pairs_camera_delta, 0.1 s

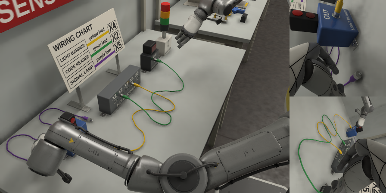R 172 -246 1217, -44 54 72, -46 55 -70, 12, tips 16 30 122, 18 71 124, 7 47 80, -11 44 71. L -356 206 842, -66 53 54, -13 62 -77, 12, tips 16 -30 122, 18 -71 124, 7 -47 80, -11 -44 71. Camera 731, 0 -78 -62

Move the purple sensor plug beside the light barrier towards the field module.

R: position x=+0 y=+0 z=+0 grip=+1 thumb thumb_x=+0 thumb_y=-1 thumb_z=+0 index index_x=+0 index_y=+1 index_z=+0 middle middle_x=+0 middle_y=+0 middle_z=+0 ring ring_x=+0 ring_y=+0 ring_z=+0 | L: position x=+0 y=+3 z=+3 grip=+1 thumb thumb_x=+0 thumb_y=+0 thumb_z=+0 index index_x=+1 index_y=+0 index_z=+0 middle middle_x=+0 middle_y=+0 middle_z=+0 ring ring_x=+0 ring_y=+0 ring_z=-1
